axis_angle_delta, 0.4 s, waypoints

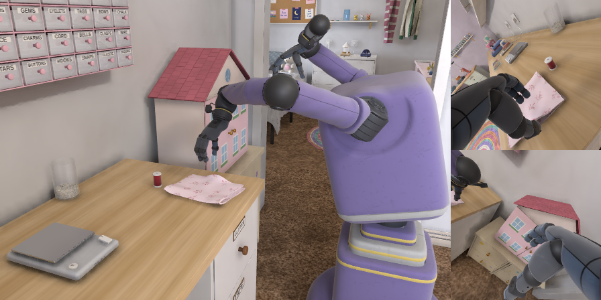R 414 8 303, 0 0 -100, 100 0 0, 83, tips 17 -11 104, 26 92 107, 7 92 107. L 581 374 90, -1 1 -100, -18 -98 0, 46, tips 17 -9 105, 26 -71 107, 7 -71 107. Camera 109 1411 507, 35 -88 -33, -93 -37 -1

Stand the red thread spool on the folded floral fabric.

right position: 0.0 0.0 0.0; rotation: 0.61 -0.77 0.16 0.1
left position: 13.1 9.8 0.4; rotation: 0.03 -0.02 -1.00 20.6; gripper: 4.8; thumb: 0.0 0.1 0.0; index: 0.0 -0.1 0.0; middle: 0.0 -0.1 0.0
